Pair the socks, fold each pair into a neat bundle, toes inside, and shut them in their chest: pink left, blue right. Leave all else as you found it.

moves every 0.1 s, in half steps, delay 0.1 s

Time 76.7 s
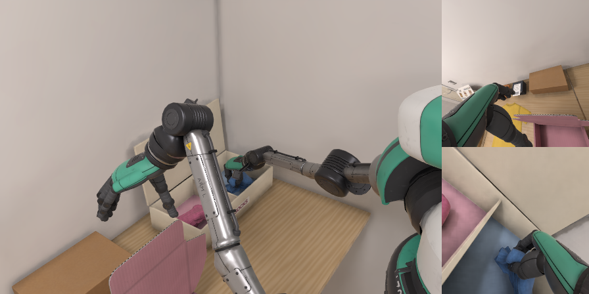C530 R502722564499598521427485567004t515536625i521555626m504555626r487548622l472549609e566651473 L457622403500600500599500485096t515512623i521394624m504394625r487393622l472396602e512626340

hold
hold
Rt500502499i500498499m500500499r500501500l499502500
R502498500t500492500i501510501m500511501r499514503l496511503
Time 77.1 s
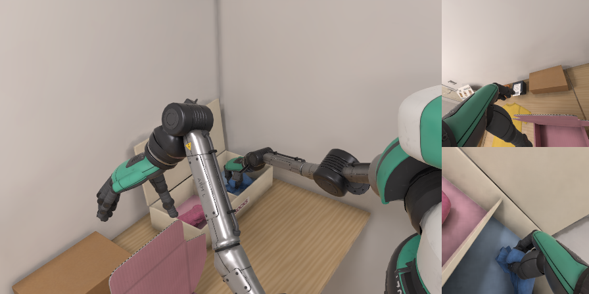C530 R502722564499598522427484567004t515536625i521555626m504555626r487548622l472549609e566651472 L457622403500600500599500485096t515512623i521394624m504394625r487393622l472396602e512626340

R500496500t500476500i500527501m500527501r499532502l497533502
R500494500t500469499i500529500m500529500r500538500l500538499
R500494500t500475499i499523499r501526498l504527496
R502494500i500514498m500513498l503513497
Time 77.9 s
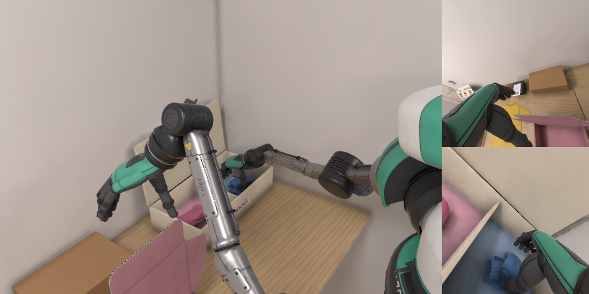C530 R502718564499598522427484567074t515502624i521591625m504591625r488591622l472592608e570653473 L457622403500600500599500485096t515512623i521394624m504394625r487393622l472396602e512626340

R500406498
R498402496498498502500
R494400490498496504500
R490400484496494506500
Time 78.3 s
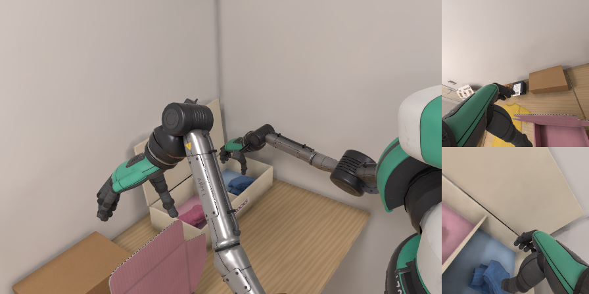C530 R502700563498598522427484566074t515502624i521591625m504591625r488591622l472593608e578653475 L457622403500600500599500485096t515512623i521394624m504394625r487393622l472396602e512626340

R486400476496490510500
R484400472496488514500
R482402470494486514500
R480404470494486514500
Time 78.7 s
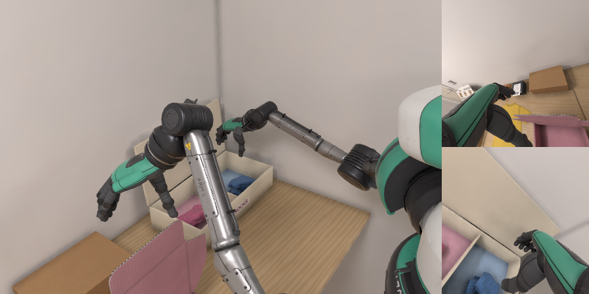C530 R499678559490598520424480562074t515502624i521591625m504591625r488591622l472593608e583650478 L457622403500600500599500485096t515512623i521394624m504394625r487393622l472396602e512626340

R484418474496490514500
R490440478496492510500
R494468488
R498488498498498502500
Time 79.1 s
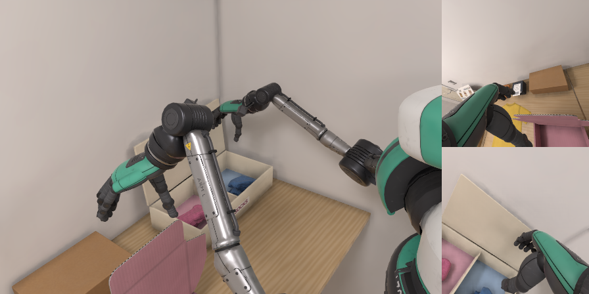C530 R495661553480597515422475557074t515502624i521591625m504591625r488591622l472593608e584648479 L457622403500600500599500485096t515512623i521394624m504394625r487393622l472396602e512626340

R500498500
hold
Rt500509500i500493500m500508500r500493500l499498501
Rt500524500i500485500m501517498r499484500l496494502
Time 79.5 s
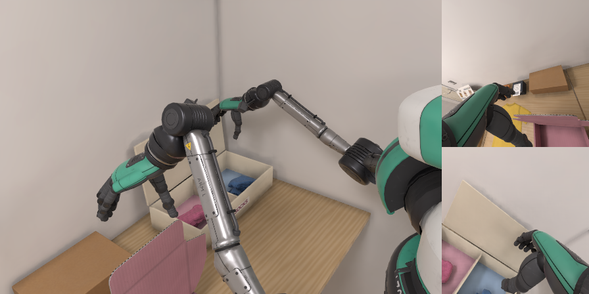C530 R495660552479597514421474556074t515502624i521591625m504591625r488591622l472593608e583647479 L457622403500600500599500485096t515512623i521394624m504394625r487393622l472396602e512626340

Ri502492502m501517498r497487501l497484504
Ri502483499m500515498r498484498l498484503
Ri502483498m500510499r500484496l499484502
Ri500483497m500508499r502484496l502485500
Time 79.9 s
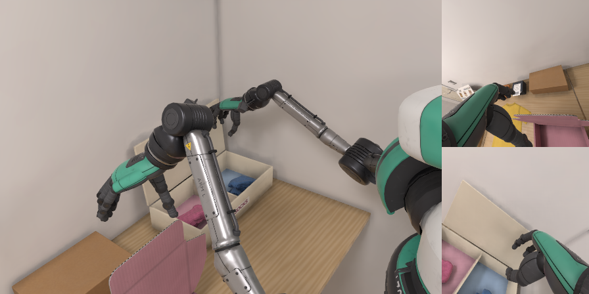C530 R495660552479597514421475556055t515524624i523578627m504610623r485575622l469579612e583647479 L457622403500600500599500485096t515512623i521394624m504394625r487393622l472396602e512626340

Ri499484495m500507499r502485494l504486499
Ri498485494m500506499r502486493l505486498
Ri498485493m500505499r502486493l505487497
Ri498486492m500503500r502487492l505487496
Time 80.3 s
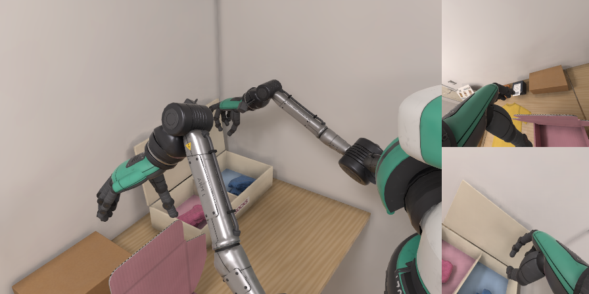C530 R495660552479597514421474556046t515526624i522554621m504621622r488554615l472560611e583647479 L457622403500600500599500485096t515512623i521394624m504394625r487393622l472396602e512626340

Ri498487491r502488491l505487495
Ri498488491r501489490l505488494
Ri499492492r501490489l504490494
R496498500i500495494r501491489l503493495
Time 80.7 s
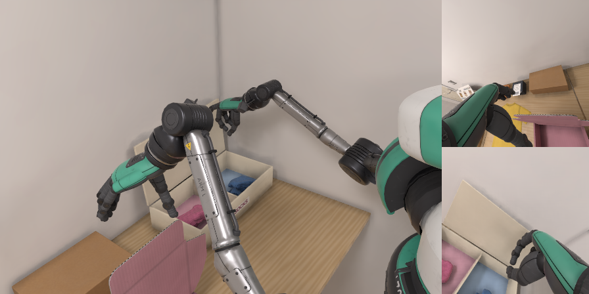C530 R495660552479597514421475556039t515526624i520537610m504624622r490538604l478543605e583647479 L457622403500600500599500485096t515512623i521394624m504394625r487393622l472396602e512626340

R472488498i500498495r501492489l503495495
R442474493i500498495r501494489
R420462487500498500500i500498495r501496491l503498496
R408460487i500498495r500498493l503499496
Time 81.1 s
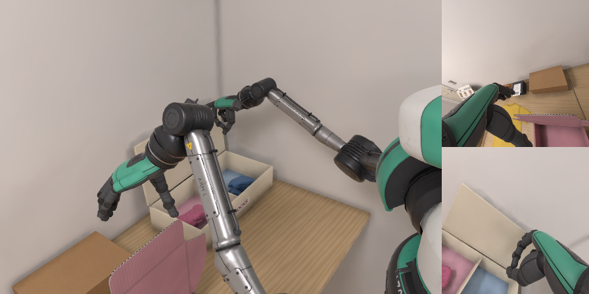C530 R489658552479597514421475556037t515526624i519532603m504624622r491528590l480534598e578645480 L457622403500600500599500485096t515512623i521394624m504394625r487393622l472396602e512626340

R408472493i500499495r500500494l502499496
R416490499502500502500i500499495r500501495l502499496
R442520505i500499495r500501495l502498496
R468542509502500500500i500499495r500501495l503498495
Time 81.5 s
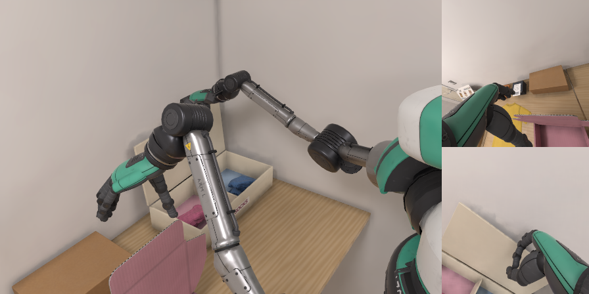C530 R470652550479597514421475555037t515525624i519531597m504624622r492527581l481532593e560635478 L457622403500600500599500485096t515512623i521394624m504394625r487393622l472396602e512626340

R496546504496500494500i500499495r500501495l503499495
R512538492490500488500i500499495r500502496l502499496
R518528490486500480500i500500495r500502496l502499496
R516520490484500476500i500500495r499502496l502499496
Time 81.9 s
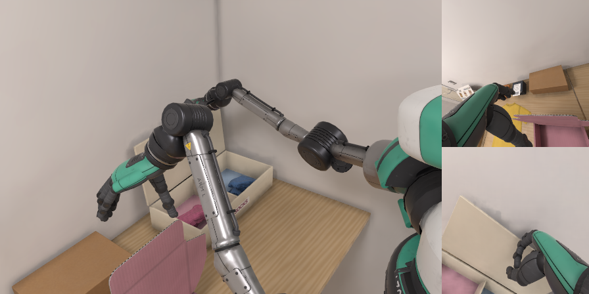C530 R468661551484598511420480556037t515525624i519530591m504624622r492528575l482530588e556633476 L457622403500600500599500485096t515512623i521394624m504394625r487393622l472396602e512626340

R518512486492500490500i500500495r499502496l502500496
R522512480504500506500i500501495r499502496l502500496
R530516480510500512500i500501495m500499500r500503497l502500496
R530516478512498516500i500501496r500502498l502500496
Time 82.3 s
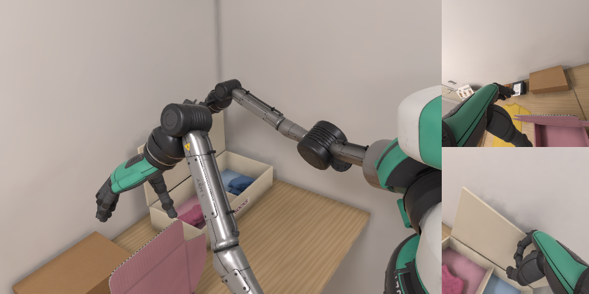C530 R472665548491599506418489557036t515526624i519530584m504624622r491531569l482529583e558635476 L457622402501600500599499485096t515512623i521394624m504394625r487393622l472396602e512626340

R534520473514498522500i500501496m500499500l502500496e588578495
R540524469516500526500i500501496l501500496e592586479
R551532465520500528500i500502496m500501500l501500496e599586466
R559538461522500530500i500502496l501501496
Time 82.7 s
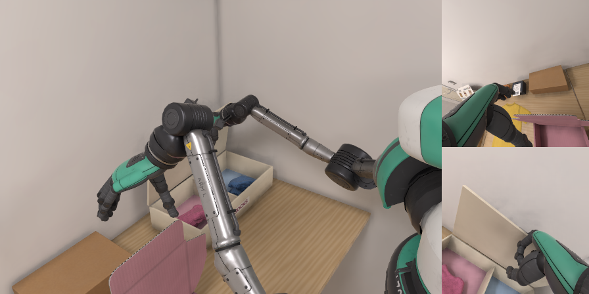C530 R479669543476596516421471554036t515526624i520532578m504622622r491533567l482529578e576652476 L457622403500600500599500485096t515512623i521394624m504394625r487393622l472396602e512626340

R565548459520500530500i500502496m500502499l501501496
R567558459520500530500i500502496m500502499l501501496e597568430
R563564461518500526500m500502499l501501495e589552429
R557568463514500522500l501501496e575536435
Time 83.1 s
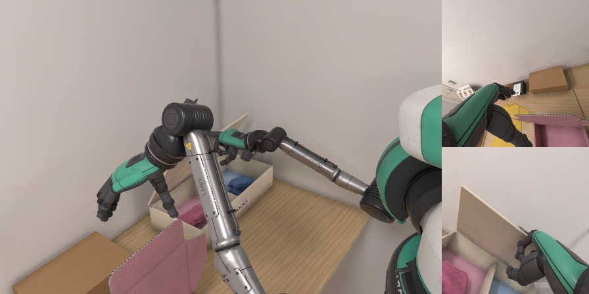C530 R491678534456584530430446548038t515526624i520535573m504624622r491533567l482530573e598668463 L457622403500600500599500485096t515512623i521394624m504394625r487393622l472396602e512626340

R551572467512500518500m499501500l501501496
R546578471510500514500m499500500l501501496
R540580475508500512500l501501496
R532578477508500512500m499499500l501502496
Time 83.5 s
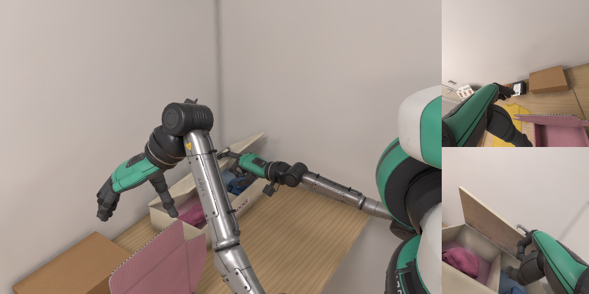C530 R502693527445574538439433542039t515526624i520535572m504624622r491533567l481531569e612674450 L457622403500600500599500485096t515512623i521394624m504394625r487393622l472396602e512626340

R524570480506500508500l501502496
R518562486504500504500m500502499l500502496
R514550492502500504500m502504498
R512542492m502506497
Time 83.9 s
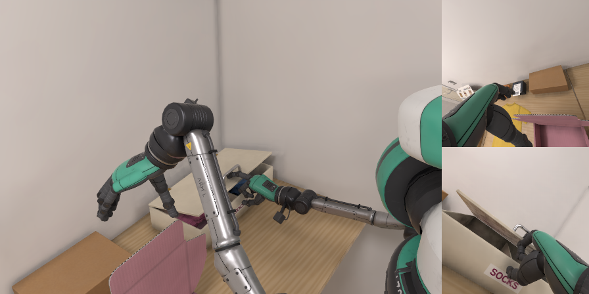C530 R507708523440569541443427539037t515526624i520535572m503621623r491533567l481533564e616674447 L457622403500600500599500485096t515512623i521394624m504394625r487393622l472396602e512626340

R514532490m502507497
R520522484m502507497
R536500475500500498500m501505498
R551480465498500498500m499502499
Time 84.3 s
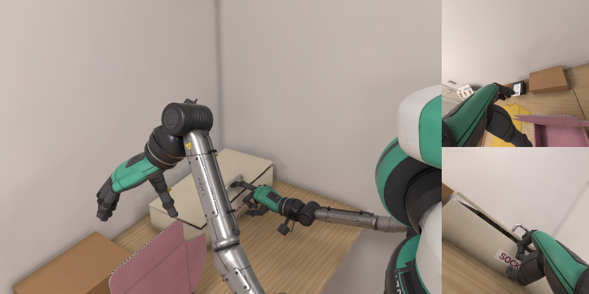C530 R511716521440568541444427539040t515526624i520535572m506626621r491533567l480533562e618674446 L457622403500600500599500485096t515512623i521394624m504394625r487393622l472396602e512626340

R553468463498500496500m497498500
R546466469498500496500m498495502
R528476480
R510490492
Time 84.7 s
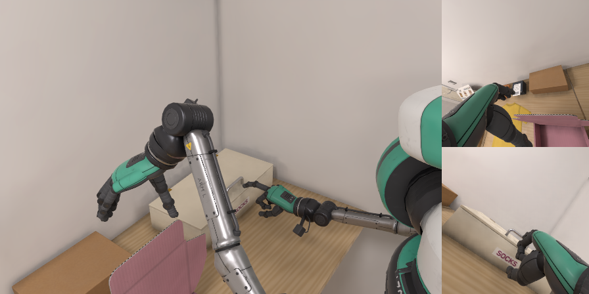C530 R521710514442570541442429540039t515526624i520535572m504625621r491533567l480533562e629672438 L457622402500600500599500485096t515512623i521394624m504394625r487393622l472396602e512626340

hold
hold
R508474496496500494500t500488500i500499509m500482504r499500512l501500508
R514442490492500490500t500481500i501517541m500466503r497529548l498512536
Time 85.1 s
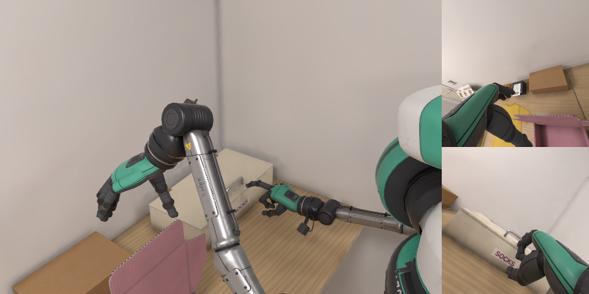C530 R522709513442570541442429540039t515526624i520535572m504624622r491533567l480533562e631671437 L457622403500600500599500485096t515512623i521394624m504394625r487393622l472396602e512626340

R516418486490500488500t500478500i502553552m500473502r495554552l494540547
R518408484490500486500t500480500i501560538m500493500r497561535l491564530
R522402484490500486500t500481499i500550511m500509500r499544509l492554505
R524406484490500486500t501485498i500523499m500512500r501523500l498532492
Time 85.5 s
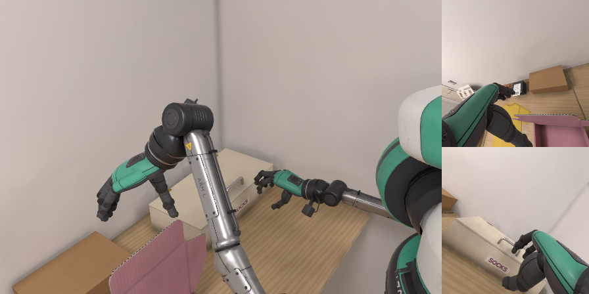C530 R526694510448578536436437544069t515503625i521580626m504594625r487581622l474572611e635669434 L457622403500600500599500485096t515512623i521394624m504394625r487393622l472396602e512626340

R520418488490498488500i500510499r501511499l500512494
R514438490492498490500i500505499r500507499l501507496
R506466494496500494500
R502488498l500504498
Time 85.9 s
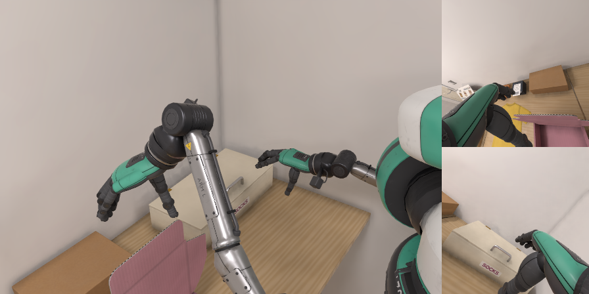C530 R531677507455584530431446548096t515488623i521604625m504606625r488605622l472601604e639664437 L457622403500600500599500485096t515512623i521394624m504394625r487393622l472396602e512626340

hold
hold
hold
hold
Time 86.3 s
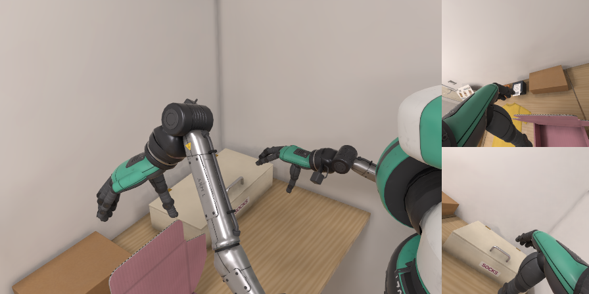C530 R531675507456585530430447548096t516488623i521605624m504606625r487607622l472604602e639664437 L457622403500600500599500485096t515512623i521394624m504394625r487393622l472396602e512626340

hold
R500500500
hold
hold
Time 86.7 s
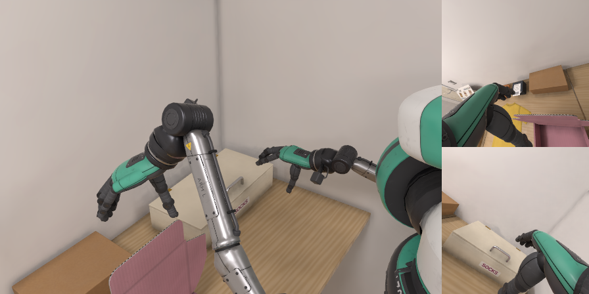C530 R531675507456585530430447548096t516488623i521605624m504606625r487607622l472605602e639664437 L457622403500600500599500485096t515512623i521394624m504394625r487393622l472396602e512626340

hold
hold
hold
hold
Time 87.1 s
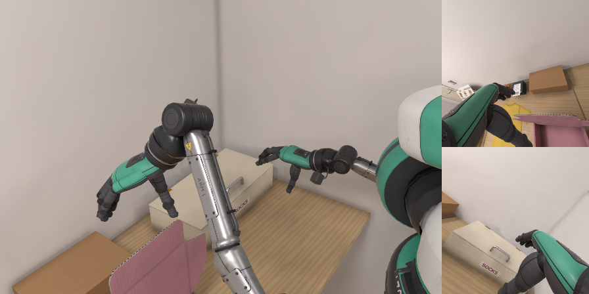C530 R531675507456585530430447548096t516488623i521605624m504606625r487607622l472605602e639664437 L457622403500600500599500485096t515512623i521394624m504394625r487393622l472396602e512626340

done
